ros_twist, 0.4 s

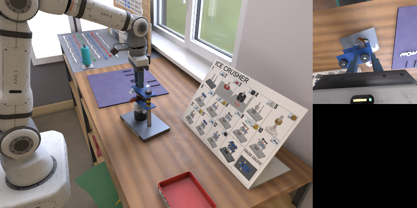R 499 129 196, 0 0 -100, -2 100 0, 35. Camera 266 -694 643, 29 79 -54, 94 -35 0

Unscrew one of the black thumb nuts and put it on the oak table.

twist: {linear: {x: -0.001, y: 0.000, z: 0.000}, angular: {x: 0.01, y: 0.00, z: -0.99}}
gripper: {position: 0.035}
